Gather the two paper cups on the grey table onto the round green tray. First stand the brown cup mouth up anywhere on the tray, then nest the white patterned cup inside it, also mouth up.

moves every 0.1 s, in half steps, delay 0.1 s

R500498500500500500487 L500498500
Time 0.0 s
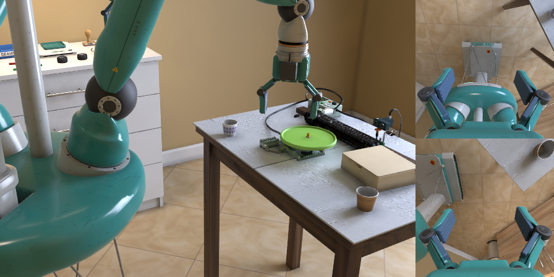C525 R540599494500600500595500470096e476509485 L436577610500600500595500470096e378521567

R508502501501506498500
R520508503499514497474
R540520506500522496500
R562532512500526494472
R576540513500528494500
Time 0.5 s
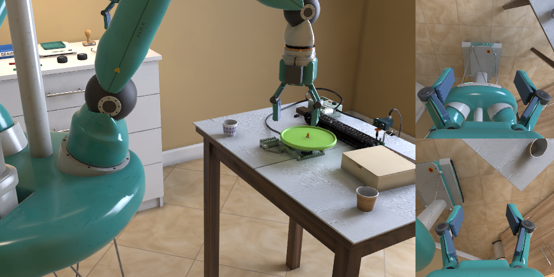C525 R546603496502600500591498459065e480511485 L436577610500600500595500470096e378521567

R586542516498528493485
R587544517498530493500
R589546518498530493479
R590548516499532491500
R588550515499532491484
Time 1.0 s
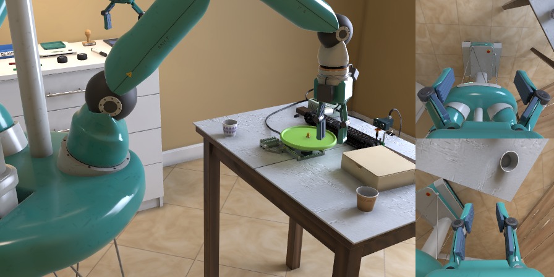C525 R569615500507600497576493436033e499523490 L436577610500600500595500470096e378521567

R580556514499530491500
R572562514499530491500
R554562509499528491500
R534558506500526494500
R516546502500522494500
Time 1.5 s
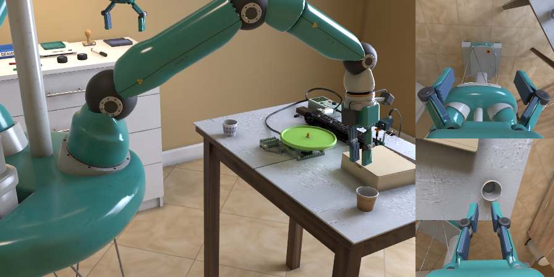C525 R587631504512599493555488418022e515541495 L436577610500600500595500470096e378521567

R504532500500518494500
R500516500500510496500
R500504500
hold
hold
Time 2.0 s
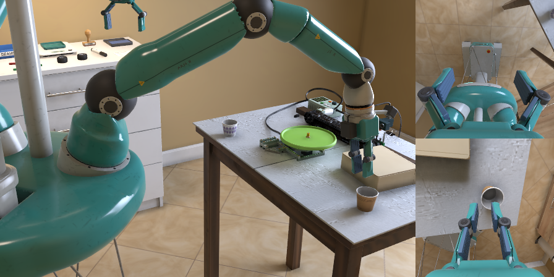C525 R589638504514599492546486412022e518546496 L436577610500600500595500470096e378521567

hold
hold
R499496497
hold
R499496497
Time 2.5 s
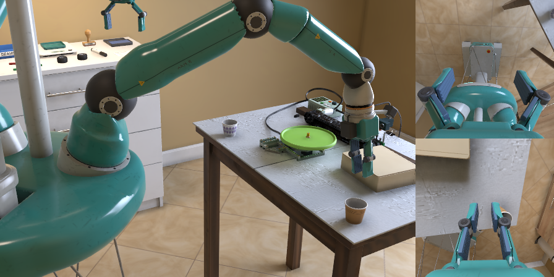C525 R588638504514599492546486412022e518546496 L436577610500600500595500470096e378521567

hold
hold
R499498497
R490498488500502500500
R478496473500504500500
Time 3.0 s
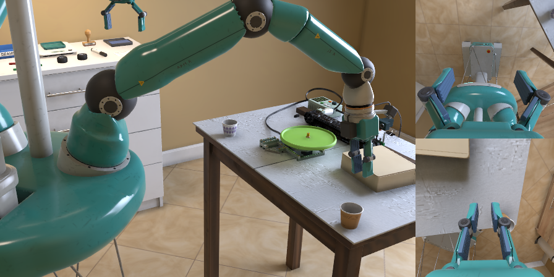C525 R588637504514599492546486412022e518546496 L436577610500600500595500470096e378521567

R463496455500504500500
R451498442500504500500
R449498441
R457496448500504500500
R469498463
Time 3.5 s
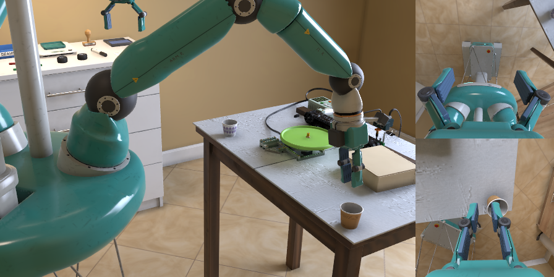C525 R578637491514599491543486411022e513537490 L436577610500600500595500470096e379521567

R479498475499504502500
R490498488
hold
hold
hold
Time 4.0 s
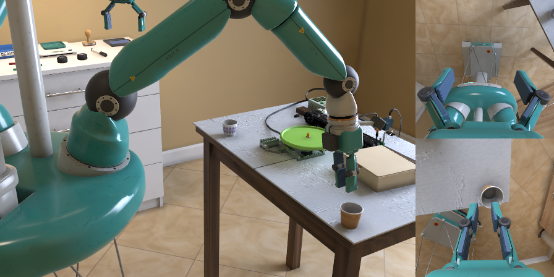C525 R574637486514599491541486410022e510534487 L436577610500600500595500470096e379521567

R500514500
R502532501
R503544499
R503542499
R500534500
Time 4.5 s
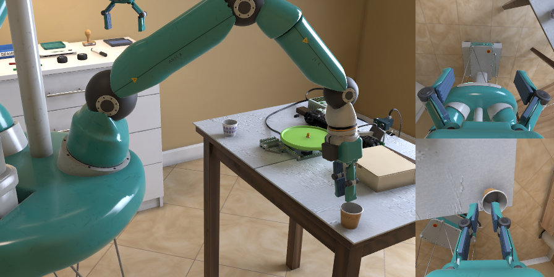C525 R574645486513599491541486410022e513538487 L436577610500600500595500470096e378521567

R500522500
hold
R500500500
hold
R500498500500500500484
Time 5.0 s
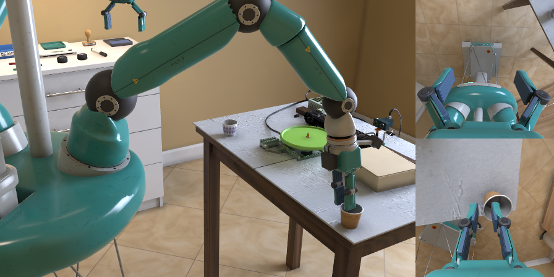C525 R574649486514599491541486410022e515541487 L436577610500600500595500470096e378521567

hold
hold
hold
hold
hold
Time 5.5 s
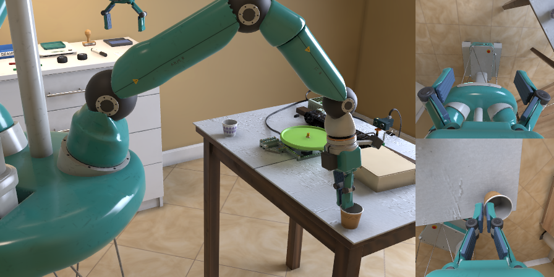C525 R575649487514599491541486410004e515541487 L436577610500600500595500470096e378521567

hold
hold
R498482499
R498464499
R499438508
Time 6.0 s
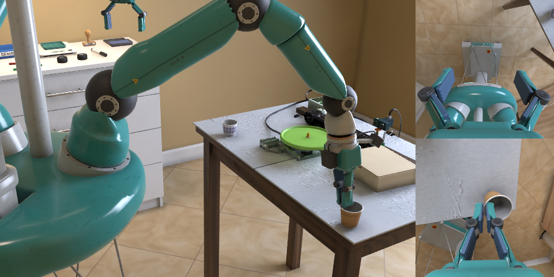C525 R574647487513599490541486410004e515541487 L436577610500600500595500470096e378521567

R496422522
R492424550500498500500
R487438576
R485460593500498500500
R484480601
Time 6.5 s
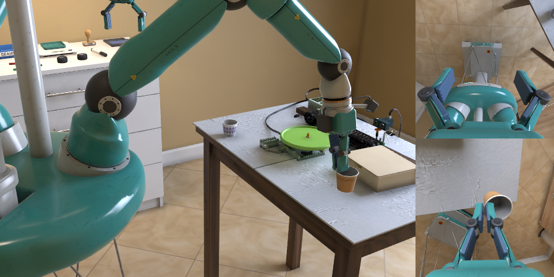C525 R572630499514599491542486410004e508531491 L436577610500600500595500470096e379521567

R483492605502498501500
R483496605
R483496605
R483496605500498500500
R485496605
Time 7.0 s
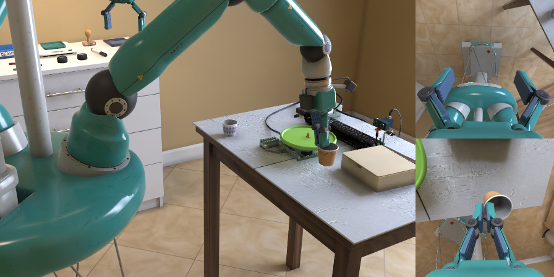C525 R567628527514599491543486411004e507531501 L436577610500600500595500470096e378521567

R483496605502498501500
R483496605502498501500
R483496605
R483496605500498500500
R483498598
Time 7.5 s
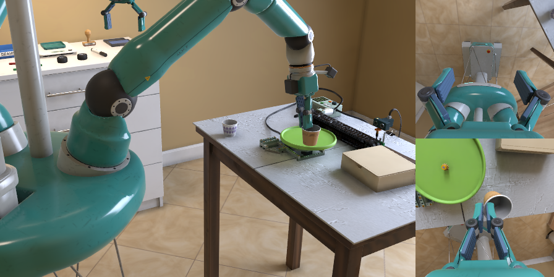C525 R563628555514599491544486411004e507536516 L436577610500600500595500470096e378521567

R486504584
R489508566503498499500
R493514542
R497514520
R500508506
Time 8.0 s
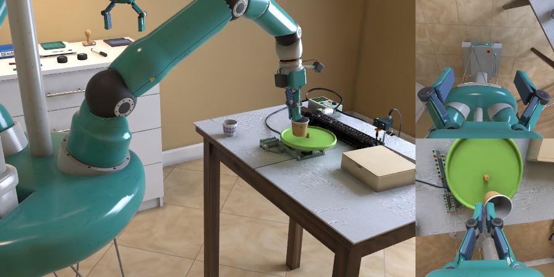C525 R559630573514599492545486412004e507543528 L436577610500600500595500470096e378521567

R500502500
hold
hold
R501506498
R499516497
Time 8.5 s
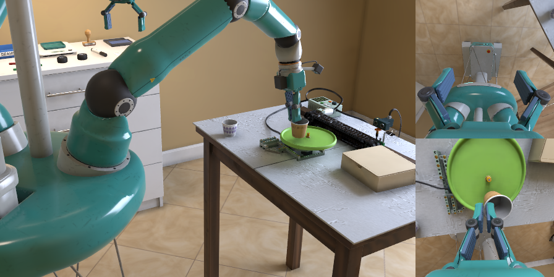C525 R559631574514599492545486412004e508544529 L436577610500600500595500470096e378521567

R499518497
R500512500500500500516
R500504500
hold
hold
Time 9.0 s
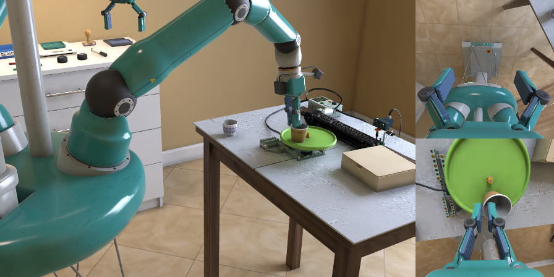C525 R559635574514599492545486412014e508546530 L436577610500600500595500470096e378521567

hold
hold
hold
hold
R498482499
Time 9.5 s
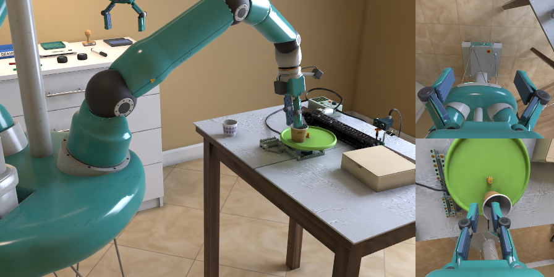C525 R559635574514599492545486412022e508546530 L436577610500600500595500470096e378521567

R494464504
R472456524500498500500 L499496497
R448458543
R427476559500498500500
R420496567500496500500
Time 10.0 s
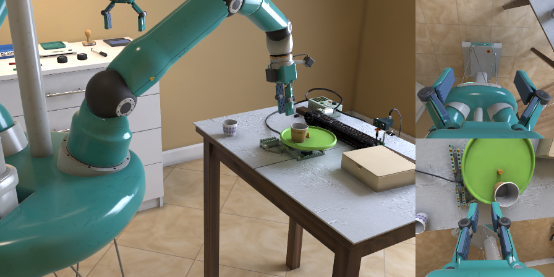C525 R552627580515599492546486412022e505542531 L436577610500600500595500470096e378521567

R416508572499494502500
R414510571499494502500
R414510571500494500500
R415508569500494500500
R417510570500494500500
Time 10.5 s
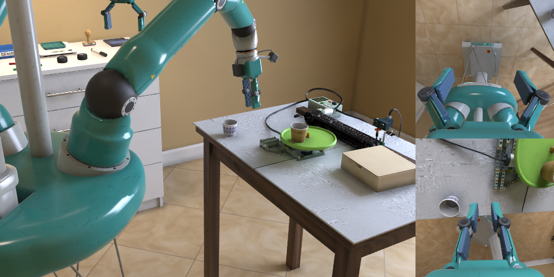C525 R529629599515599492551486415022e496541542 L436577610500600500595500470096e378521567

R420514567502494501500
R434522557502494501500
R451526542502494501500
R473528522
R488524509500498500500
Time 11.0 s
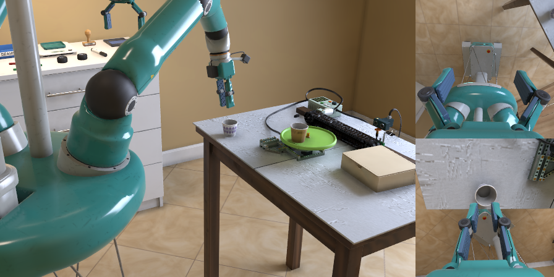C525 R512635614515599493555486418022e487547553 L436577610500600500595500470096e378521567

R497512501500498500500
hold
hold
R501512503
R502528507
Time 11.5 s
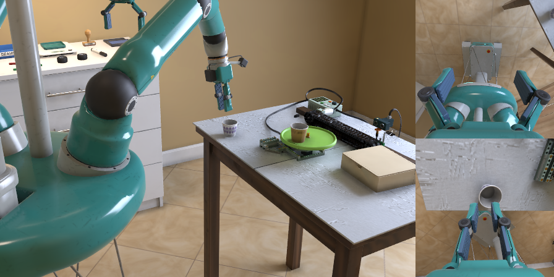C525 R511638614515599493556486418022e487549555 L436577610500600500595500470096e378521567

R504540508
R503538503
R502530501
R501520498
hold
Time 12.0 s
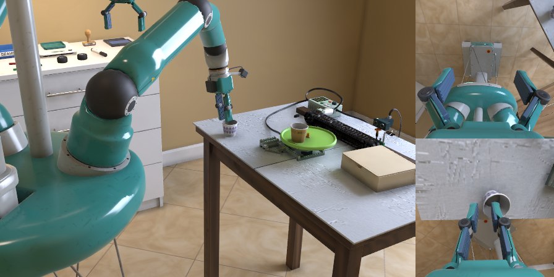C525 R512648616515599493556486418022e488555558 L436577610500600500595500470096e378521567

hold
R498496499
R498498499500500500484
hold
hold
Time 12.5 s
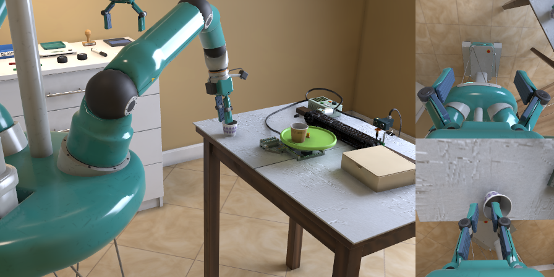C525 R512649616515599493556486418019e488556558 L436577610500600500595500470096e378521567

hold
hold
hold
hold
hold
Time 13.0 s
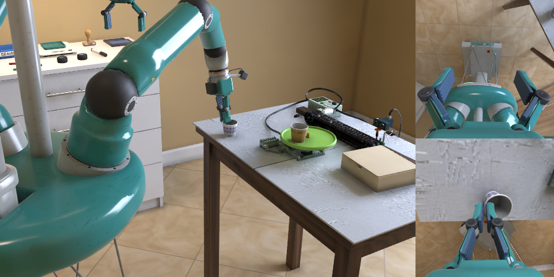C525 R512649616515599493556486418005e488556558 L436577610500600500595500470096e378521567

R500480500
R501462498
R507436494
R514420484
R533416467
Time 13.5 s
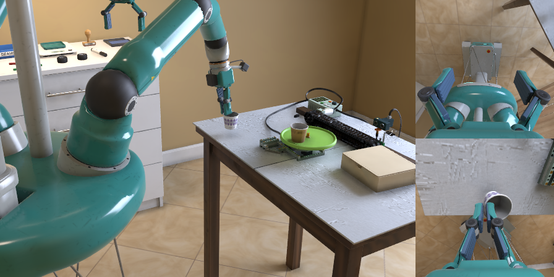C525 R513639615515599494556486418005e488552556 L436577610500600500595500470096e378521567

R550426452500502500500
R565446439
R572462433
R576472428499502502500
R577476428
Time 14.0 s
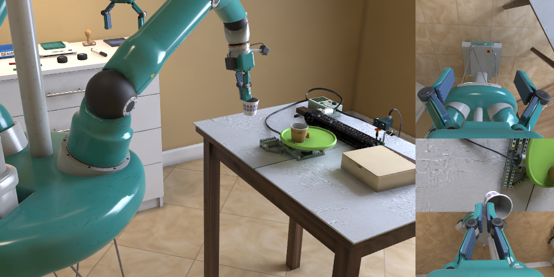C525 R528624601515599494555486418005e493541544 L436577610500600500595500470096e378521567

R577478428
R577478428
R575478429499502497500
R572482433
R563488440500502500500
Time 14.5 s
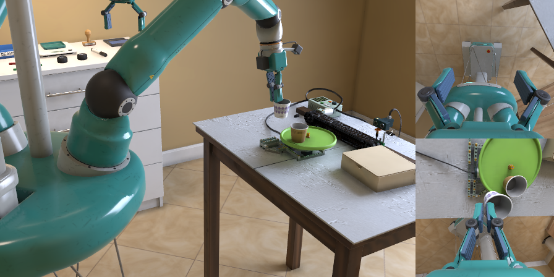C525 R549619582515599493554486417005e501537532 L436577610500600500595500470096e378521567

R550496452
R533504469
R516510485
R505508493
R501502498
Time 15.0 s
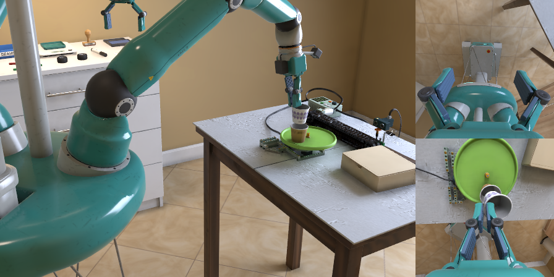C525 R559620573514599493554487417005e505539526 L436577610500600500595500470096e378521567

hold
hold
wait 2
R499510502
R499524504
R499536502
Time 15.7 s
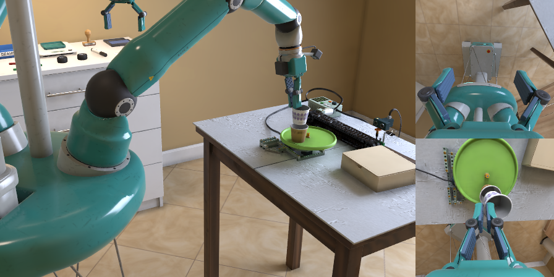C525 R559621574515599493554486417005e505539527 L436577610500600500595500470096e378521567

R500538500
R498534499
R499528497
R501520498
R501512498
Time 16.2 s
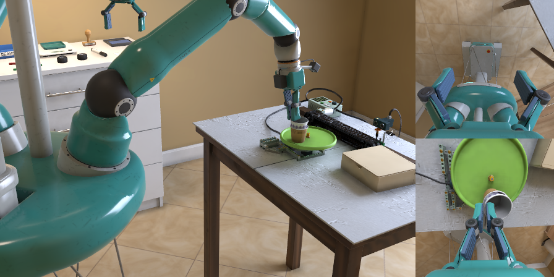C525 R559631574515599493554486417005e507543529 L436577610500600500595500470096e378521567

R500504500
hold
hold
R498496499500502500516
hold
hold
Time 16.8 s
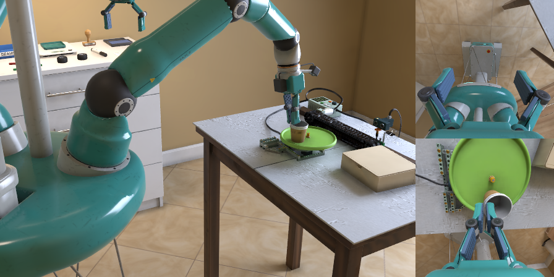C525 R559633574515599493553486416005e508544529 L436577610500600500595500470096e378521567

R501498498
hold
hold
R500494500
R498482499
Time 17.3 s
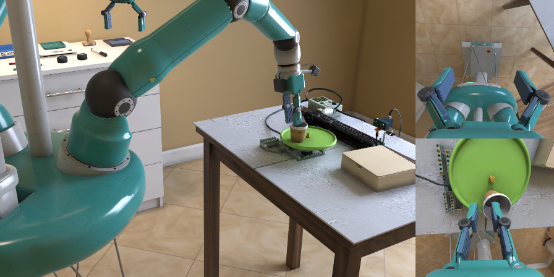C525 R559633574515599493553486416022e508544529 L436577610500600500595500470096e378521567

R497466497
R492444493
R483428487500500500508
R470422478
R458426470500500500540
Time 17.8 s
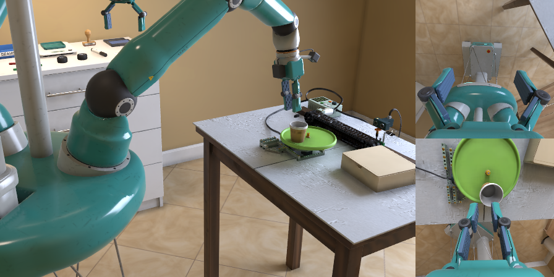C525 R556621572515599493553486416023e505538526 L436577610500600500595500470096e378521567

R456436469500500500537
R463450474500500500540
R473466481499500502540
R483480487499500502532
R492490493
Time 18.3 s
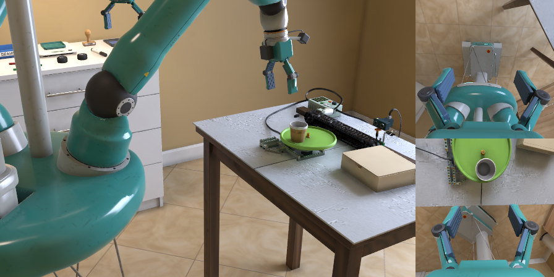C525 R547607566515599493553486416085e497525517 L436577610500600500595500470096e378521567

hold
R500496500
hold
hold
hold
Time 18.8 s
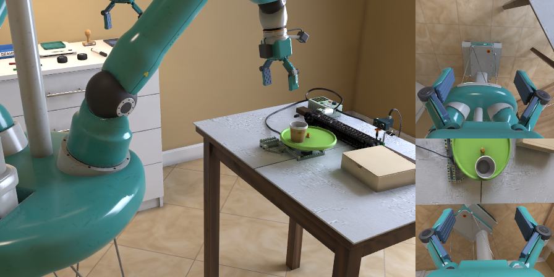C525 R547607565515599493553486416096e496525516 L436577610500600500595500470096e378521567

hold
hold
hold
hold
hold
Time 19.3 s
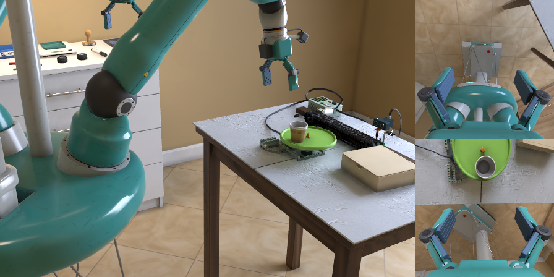C525 R547607565515599493553486416096e496525516 L436577610500600500595500470096e378521567

hold
hold
hold
hold
hold
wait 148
done
